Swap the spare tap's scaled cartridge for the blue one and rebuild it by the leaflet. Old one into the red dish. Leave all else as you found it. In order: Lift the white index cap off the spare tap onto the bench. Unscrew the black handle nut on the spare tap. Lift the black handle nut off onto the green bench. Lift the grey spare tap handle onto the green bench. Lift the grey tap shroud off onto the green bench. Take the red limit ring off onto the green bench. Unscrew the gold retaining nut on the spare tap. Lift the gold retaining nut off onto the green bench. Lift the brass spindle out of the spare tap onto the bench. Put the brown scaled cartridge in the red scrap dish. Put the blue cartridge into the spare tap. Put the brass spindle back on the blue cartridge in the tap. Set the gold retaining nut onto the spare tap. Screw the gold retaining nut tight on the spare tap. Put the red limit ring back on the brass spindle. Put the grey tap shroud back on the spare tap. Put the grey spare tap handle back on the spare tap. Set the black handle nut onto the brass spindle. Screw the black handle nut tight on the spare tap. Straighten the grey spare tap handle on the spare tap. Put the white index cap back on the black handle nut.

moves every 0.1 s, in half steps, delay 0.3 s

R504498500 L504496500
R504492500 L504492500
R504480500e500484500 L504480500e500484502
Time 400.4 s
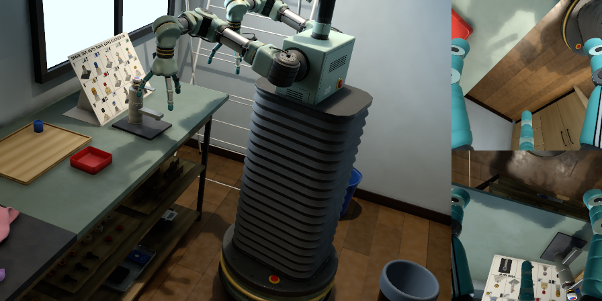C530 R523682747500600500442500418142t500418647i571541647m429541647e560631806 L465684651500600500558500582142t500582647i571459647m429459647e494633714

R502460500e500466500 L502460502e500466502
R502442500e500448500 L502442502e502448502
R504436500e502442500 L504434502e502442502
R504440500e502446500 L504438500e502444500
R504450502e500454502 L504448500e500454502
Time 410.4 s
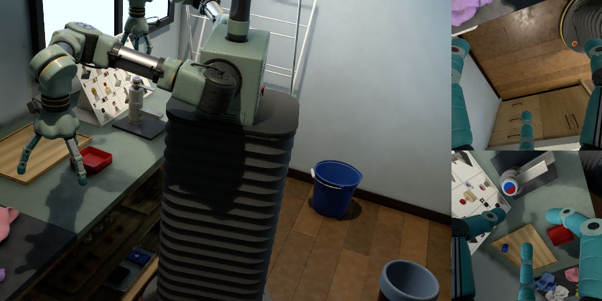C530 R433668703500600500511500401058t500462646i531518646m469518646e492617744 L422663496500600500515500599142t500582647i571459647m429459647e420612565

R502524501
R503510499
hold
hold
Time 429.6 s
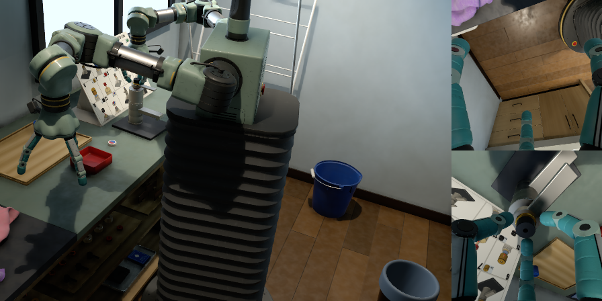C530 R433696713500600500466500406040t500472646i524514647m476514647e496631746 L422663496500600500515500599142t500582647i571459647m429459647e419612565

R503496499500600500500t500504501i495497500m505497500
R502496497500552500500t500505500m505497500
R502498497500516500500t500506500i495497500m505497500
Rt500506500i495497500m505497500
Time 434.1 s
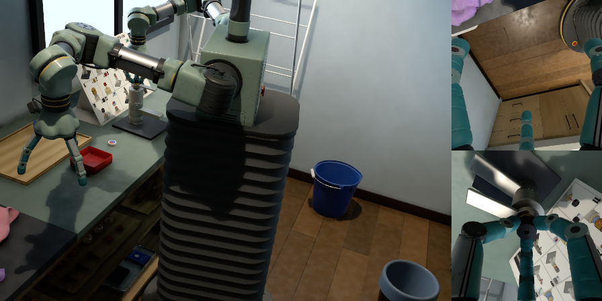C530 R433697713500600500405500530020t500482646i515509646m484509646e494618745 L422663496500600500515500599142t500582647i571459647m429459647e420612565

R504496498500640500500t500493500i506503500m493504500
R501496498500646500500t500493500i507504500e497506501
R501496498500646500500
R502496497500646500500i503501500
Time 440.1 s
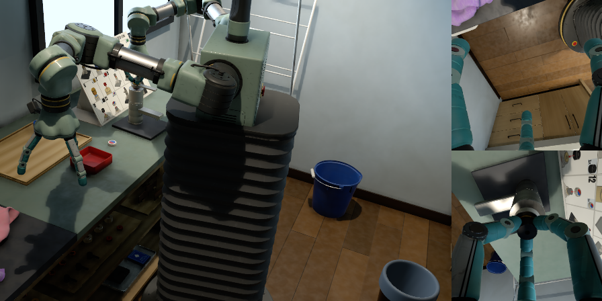C530 R433696713499600500455500590019t500484646i515509646m484509646e494620745 L422663496500600500515500599142t500582647i571459647m429459647e420613565

R503496499500430500500t500500501i499500500m501500500
R503492499500500500500t500499500i501501500m499501500
R503494499500568500500t500498500i502501500m498501500e498496499
R503496499500616500500t500497499i502501499m498501499
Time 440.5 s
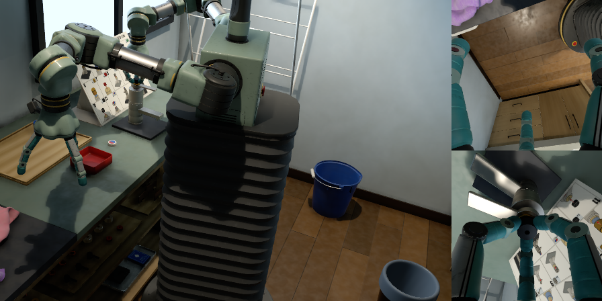C530 R433696713500600500406500535019t500484646i515509646m484509646e494618745 L422663496500600500515500599142t500582647i571459647m429459647e420612565

R503496499500640500500t500492500i506504500m494503500
R503496499500646500500t500492500i506504500
R503496499500648500500
R503496499500646500500
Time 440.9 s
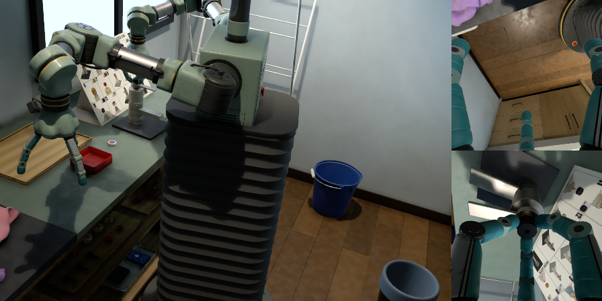C530 R433696713500600500424500565026t500480646i518511646m481511646e494618744 L422663496500600500515500599142t500582647i571459647m429459647e420613565

R501496498500646500500i501500501m499501500
R504496498500646500500
R502498497502646501500e497508501
R504498498502646501500
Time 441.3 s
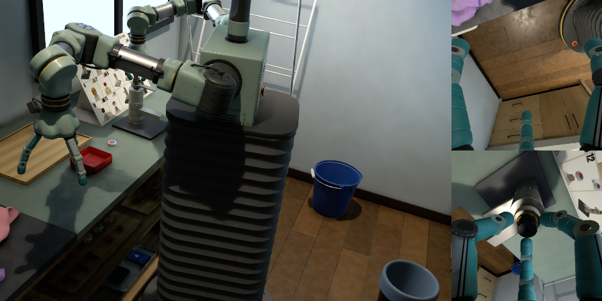C530 R433696713500600500503500600039t500473646i523514646m476513647e494621745 L422663496500600500515500599142t500582647i571459647m429459647e420612565

R502498497502646501500
R501496498500648500500
R501496498500648500500
R503496499500648500500
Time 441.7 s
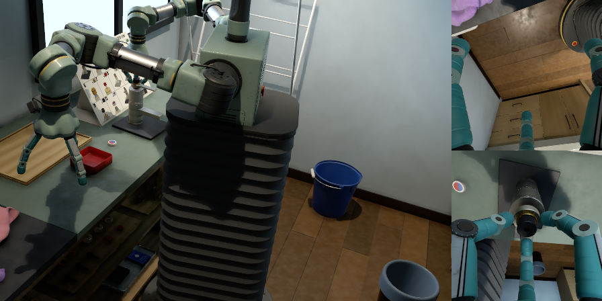C530 R433696713500600500579500561040t500472646i524514647m476514647e495623746 L422662496500600500515500599142t500582647i571459647m429459647e420612565

R504498498500646500500
R504498498502646501500e494512499
R502498497500646500500
R501496498500646500500
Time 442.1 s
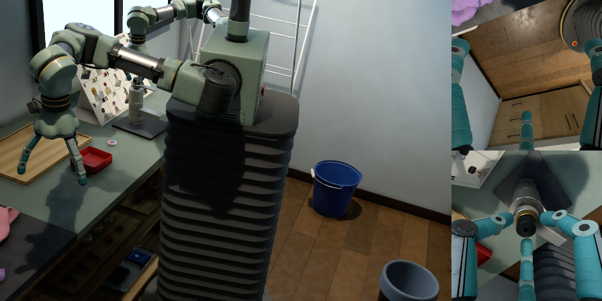C530 R433696713500600500597500476040t500472646i524514647m476514647e495626746 L422663496500600500515500599142t500582647i571459647m429459647e419612565

R501498498500646500500
R503498499502646501500e498510499
R501496498502646501500
R502496497500646500500
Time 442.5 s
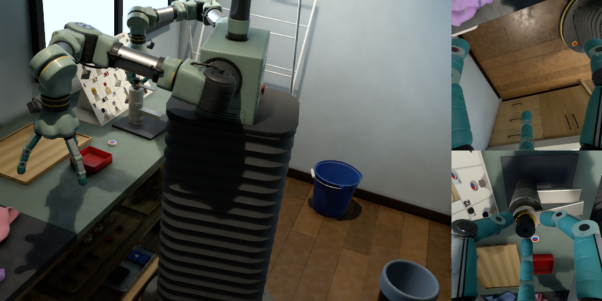C530 R433696713500600500552500415040t500472646i524514647m476514647e495628746 L422663496500600500515500599142t500582647i571459647m429459647e419612565

R502496497500648500500
R504498498500648500500
R503498499500648500500
R501496498499620502500t500504501i495497500m505497500
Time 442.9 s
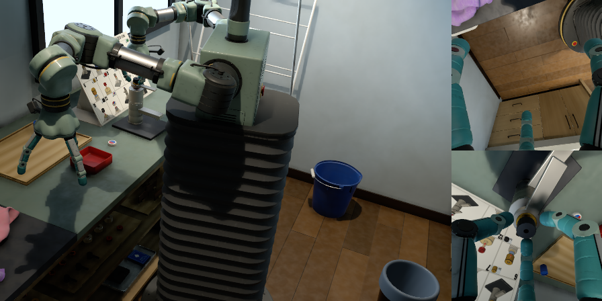C530 R433696713500600500456500410040t500472646i524514647m476514647e496630746 L422663496500600500515500599142t500582647i571459647m429459647e419612565

R501496498500574500500
R501496498500530500500t500505500i495497500
Rt500506500i495497500m505497500
Rt500506500i495497500m505497500
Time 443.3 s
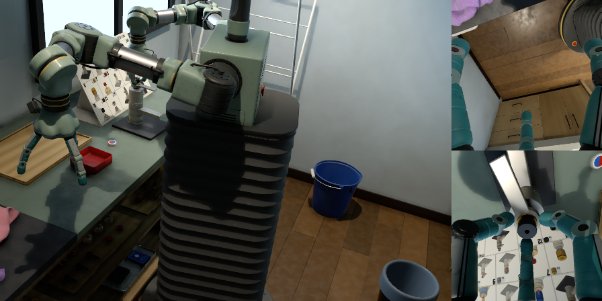C530 R433696713500600500404500471035t500474647i522513647m478513647e496634746 L422663496500600500515500599142t500582647i571459647m429459647e419612565

Rt500505500i495497500m505497500
Rt500501499i498499499m502499499
Rt500510495i486492492m514492492
R504502498500496500500t500519490i476486484m525486484
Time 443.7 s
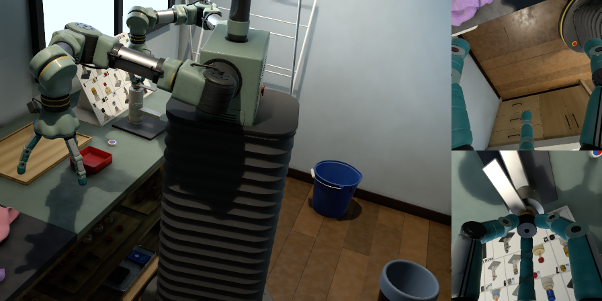C530 R433696713500600500403500478024t500481647i517510647m482510647e496634746 L422663496500600500515500599142t500582647i571459647m429459647e419612565

R504508498500488500500t500526485i469482476m531482477
R504510498500460500500t500524486i470483478e494494499
R503508499500416500500
R503506499500378500500m530483478
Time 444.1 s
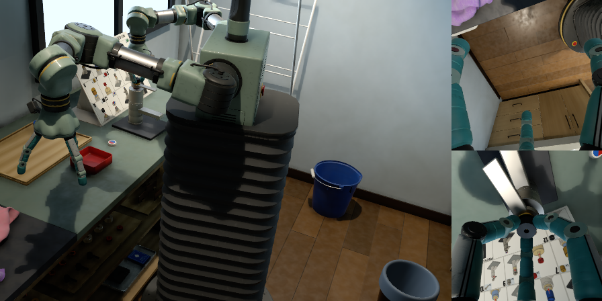C530 R433696713500600500403500477020t500482646i516509646m484509646e496634746 L422663496500600500515500599142t500582647i571459647m429459647e419612565

R503506499500360500500i470485478
R503506499500354500500
R503506499500354500500
R503506499500352500500e491486495
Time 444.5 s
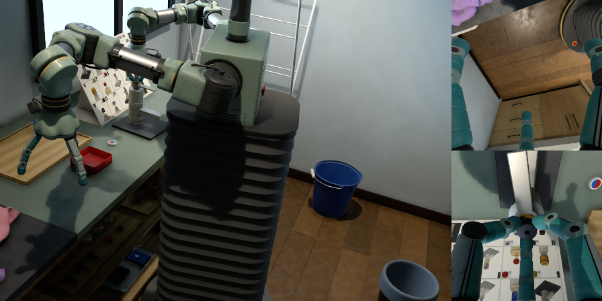C530 R433696713500600500427500432019t500484645i515508646m484509646e496632746 L422663496500600500515500599142t500582647i571459647m429459647e419612565

R503506499501352498500
R504506498501352498500
R504506498501354498500
R504506498500354500500t500522488i470485479m531484478
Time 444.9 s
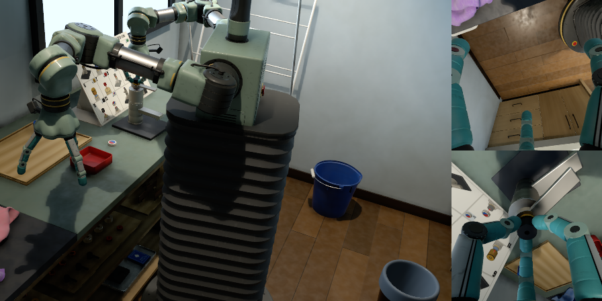C530 R433696713499600500495500400019t500484645i515508645m483509646e496630746 L422663496500600500515500599142t500582647i571459647m429459647e419612565

R504506498500352500500e495484497
R504506498500352500500
R504506498501352498500
R504506498501354498500
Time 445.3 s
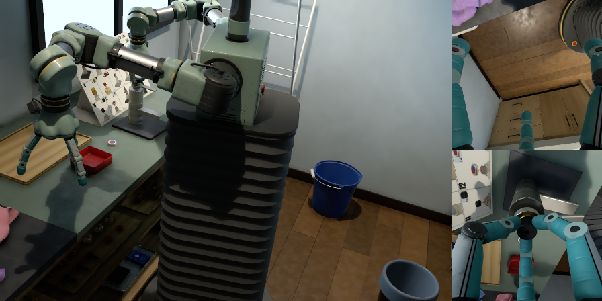C530 R433696713499600500581500441019t500484645i515508645m483509646e495628746 L422663496500600500515500599142t500582647i571459647m429459647e419612565

R504508498501352498500i469486479
R505506499500352500500
R505506499500352500500
R504506500500354500500e491482495
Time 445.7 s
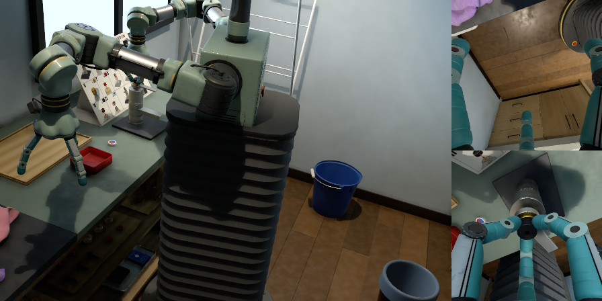C530 R433696713500600500599500515019t500484645i515508645m483509646e495625746 L422663496500600500515500599142t500582647i571459647m429459647e420613565

R504508500501354498500
R504506500501354498500
R504508500501352498500i469487479m532485478
R504506500500352500500
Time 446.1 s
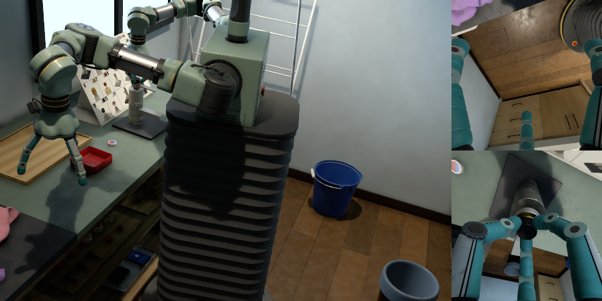C530 R433696713499600500541500591019t500484645i515508645m483509646e495623746 L422663496500600500515500599142t500582647i571459647m429459647e420613565

R504506500500352500500
R504506500501354498500
R502506501501354498500
R502502501501380498500t500511495i483493492m518492491
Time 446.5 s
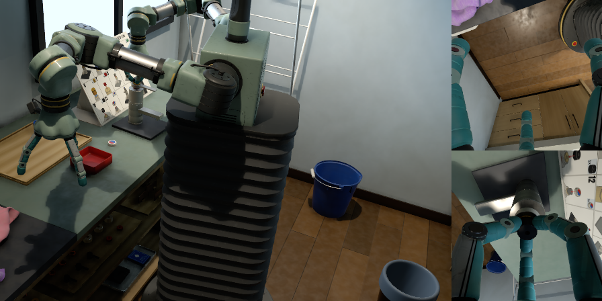C530 R433696713500600500455500589019t500484645i515509645m483509646e494620745 L422663496500600500515500599142t500582647i571459647m429459647e419612565

R502496501500428500500t500499500i499500500m501500500
R504494500500498500500t500498500i501500500m499500500e495494497
R504494500500568500500t500498500i502501500m498501500e498496499
R503496499500618500500t500497499i502501499m498502499
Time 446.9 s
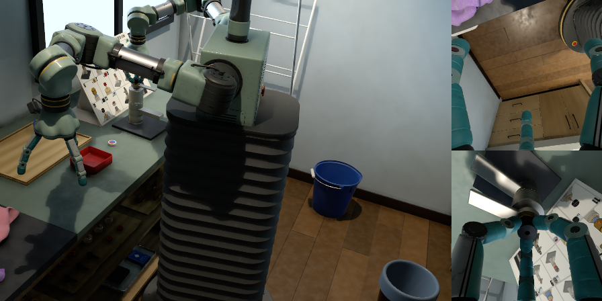C530 R433696713500600500406500535019t500484645i515509646m483509646e494618744 L422663496500600500515500599142t500582647i571459647m429459647e419612565

R501496498500640500500t500493500i506504500m495504500
R501496498500646500500t500493501i507504500
R503496499500646500500t500494501
R503496499500648500500t500497501
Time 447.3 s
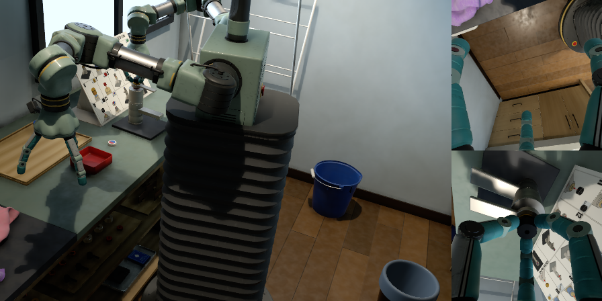C530 R433696713500600500424500565026t500480645i518510646m480511646e494617745 L422663496500600500515500599142t500582647i571459647m429459647e419612565

R503498499502646501500
R502498497502646501500
R502498497502646501500e496510500
R502496497499648502500
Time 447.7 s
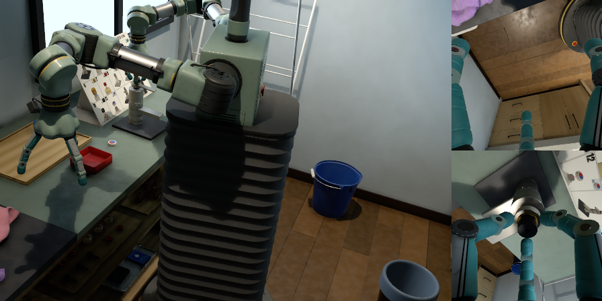C530 R433695713500600500491500600039t500473646i524514646m476514647e494620745 L422663496500600500515500599142t500582647i571459647m429459647e419612565

R504496498499648502500
R503496499500646500500
R503498499500646500500
R501498498500646500500e494510499
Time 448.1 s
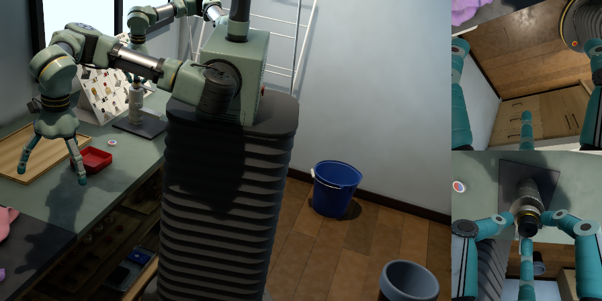C530 R433696713500600500580500561040t500472647i524514646m476514647e495622746 L422663496500600500515500599142t500582647i571459647m429459647e420612565

R502498497500646500500
R502496497500646500500
R502498497500646500500
R501498498500648500500
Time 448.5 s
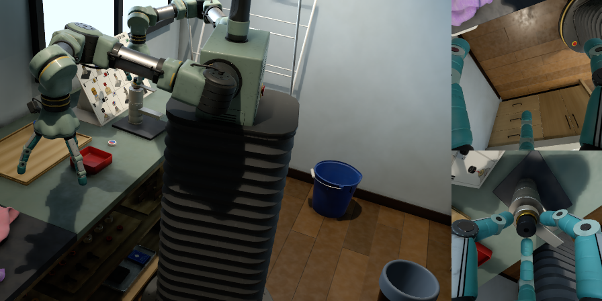C530 R433696713500600500599500487040t500472647i524514646m476514647e495625746 L422663496500600500515500599142t500582647i571459647m429459647e419612565

R503498499500648500500
R503496499500648500500e492512498
R503496499500646500500
R501496498500646500500
